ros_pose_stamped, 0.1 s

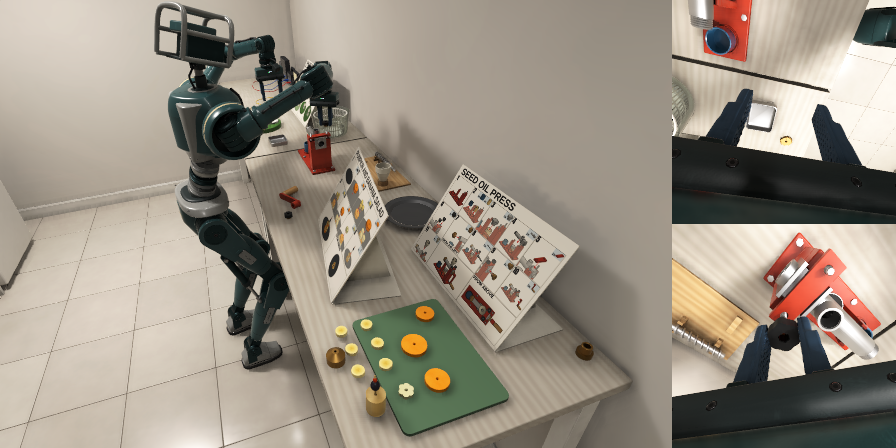R 481 -29 207, 0 0 -100, -69 72 0, 28. L 345 186 289, 0 0 -100, -98 20 0, 62. Base. Camera -256 -1481 785, 38 74 -55, 87 -49 -5
right_pose: {position: {x: 0.4812, y: -0.0295, z: 0.2072}, orientation: {x: 0.371, y: -0.929, z: 0.000, w: 0.001}}
right_gripper: {position: 0.0280}
left_pose: {position: {x: 0.3446, y: 0.1862, z: 0.2893}, orientation: {x: -0.633, y: 0.774, z: 0.000, w: 0.001}}
left_gripper: {position: 0.0619}
base: {forward: 0.0000, left: 0.0000, turn_left: 0.000}

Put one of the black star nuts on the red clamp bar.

right_pose: {position: {x: 0.4812, y: -0.0296, z: 0.1933}, orientation: {x: 0.371, y: -0.929, z: 0.000, w: 0.001}}
right_gripper: {position: 0.0222}
left_pose: {position: {x: 0.3447, y: 0.1863, z: 0.2893}, orientation: {x: -0.634, y: 0.774, z: 0.000, w: 0.001}}
